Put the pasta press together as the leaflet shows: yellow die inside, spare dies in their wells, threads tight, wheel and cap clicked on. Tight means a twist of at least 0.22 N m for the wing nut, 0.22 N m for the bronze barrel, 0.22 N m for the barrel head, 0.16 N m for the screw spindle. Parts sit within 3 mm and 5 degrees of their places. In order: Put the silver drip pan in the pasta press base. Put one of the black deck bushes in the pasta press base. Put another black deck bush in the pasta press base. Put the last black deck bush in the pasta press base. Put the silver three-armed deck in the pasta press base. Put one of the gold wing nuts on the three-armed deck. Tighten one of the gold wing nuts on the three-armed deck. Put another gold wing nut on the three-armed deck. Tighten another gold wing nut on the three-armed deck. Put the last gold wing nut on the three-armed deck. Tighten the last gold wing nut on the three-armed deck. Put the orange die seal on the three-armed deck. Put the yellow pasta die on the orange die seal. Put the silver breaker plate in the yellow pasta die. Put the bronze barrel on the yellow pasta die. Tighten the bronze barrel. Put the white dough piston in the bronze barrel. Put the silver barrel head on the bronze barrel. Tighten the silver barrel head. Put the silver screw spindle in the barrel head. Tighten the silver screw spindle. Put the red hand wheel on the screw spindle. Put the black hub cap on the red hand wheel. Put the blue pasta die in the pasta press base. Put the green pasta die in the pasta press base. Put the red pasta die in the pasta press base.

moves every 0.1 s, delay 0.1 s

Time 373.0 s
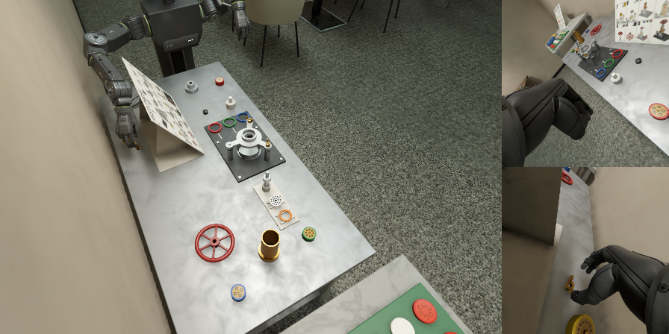C554 R380718445501600500507500400042t513512604i520567606m505566605r492534555l482533550e335666530 L487674562500600499471501596000t518463567i515460605m505464563r492466556l481468550e508640654

R498517500500505500500
R499518500
R499517500
R500516501
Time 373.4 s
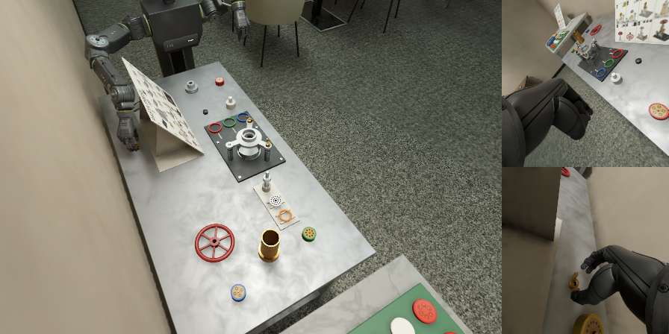C554 R380723444501600500502500400042t513512604i520567606m505566605r492534555l482533550e336668529 L487674562500600499471501596000t518463567i515460605m505464563r492466556l481468550e508640654

R500513501
R500509502e500510498
hold
hold
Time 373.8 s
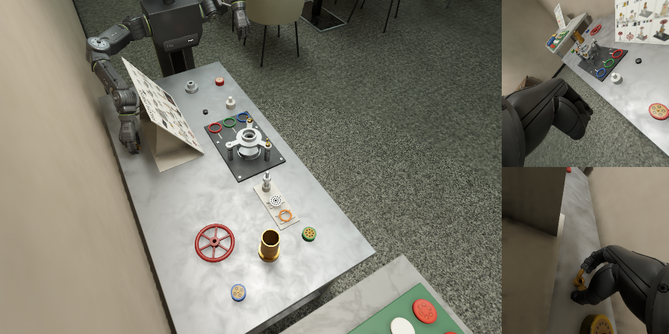C554 R380728444501600500502500400042t513512604i520567606m505566605r492534555l482533550e336670529 L487674562500600499471501596000t518463567i515460605m505464563r492466556l481468550e508640654

hold
R500500501
hold
Ri500500499
hold
hold
R500500500
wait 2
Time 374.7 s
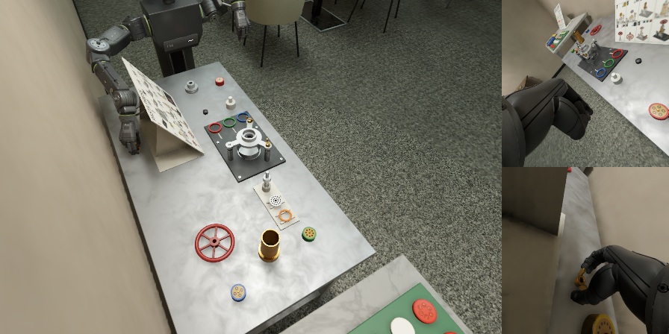C554 R380728444501600500502500400042t513512604i520567605m505566605r492534555l482533550e336671529 L487674562500600499471501596000t518463567i515460605m505464563r492466556l481468550e508641654

Rm500501500
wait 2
Rt500504500i500497500m500497500
Rt500505500i500496500m500496500
hold
Rt500505500i500496500m500496500
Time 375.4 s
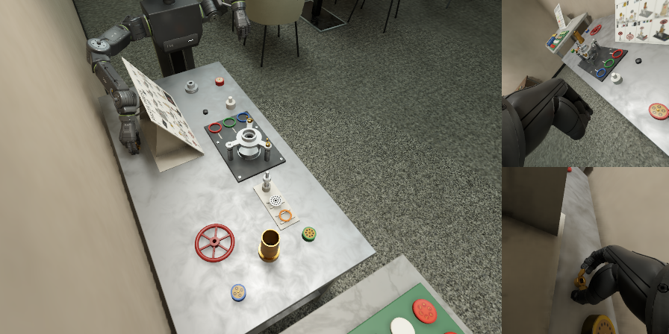C554 R380728444501600500502500400037t512514605i520564605m505563605r492534555l482533550e336671529 L487674562500600499471501596000t518463567i515460605m505464563r492466556l481468550e508641654

Ri500496500m500496500
Rt500504500i500496501m500496501
Rt500505500i500497501m500496501
Rt500505500i500496500m500495500
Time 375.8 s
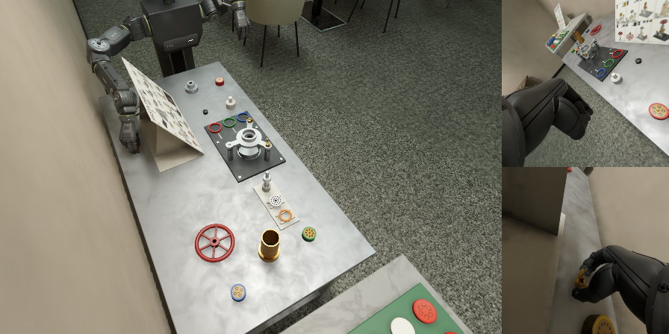C554 R380728444501600500502500400031t512517605i520560605m505559605r492534555l482533550e336671529 L487674562500600499471501596000t518463567i515460605m505464563r492466556l481468550e508641654

Rt500505500i500494500m500494500
Rt500505500i500494500m500494500
Rt500505500i500495500m500495500
Rt500506500i500494500m500494500
